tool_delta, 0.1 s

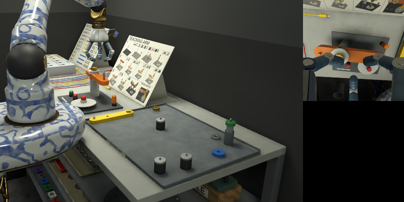R -230 311 1469, 0 100 1, 11 1 -99, 43, tips 0 -29 132, 26 14 133, -26 15 132. Base. Camera 499, 1 32 95, 100 -3 0

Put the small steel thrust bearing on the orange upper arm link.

R541544503500500475500t500500500i500500499m501500500 B500500500
